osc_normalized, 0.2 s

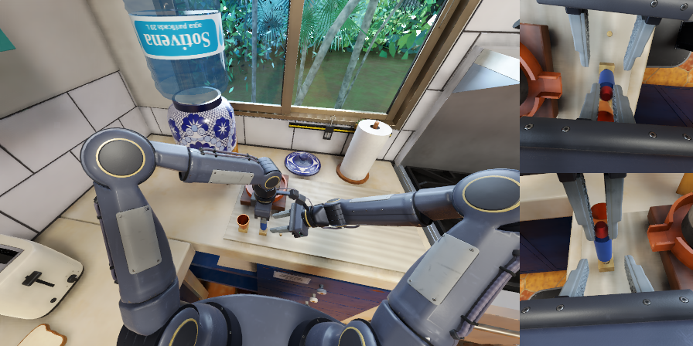R 401 -7 93, 7 82 -57, 100 -9 0, 48. L 402 33 123, 0 0 -100, -100 8 0, 17. Base. Camera 54 9 694, 70 8 -71, 12 -99 0

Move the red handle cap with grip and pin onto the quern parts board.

[0.000, -0.002, -0.004, 0.000, 0.000, 0.000, 0.12, 0.000, 0.003, -0.026, 0.000, 0.000, 0.000, 1.00, 0.000, 0.000, 0.000]
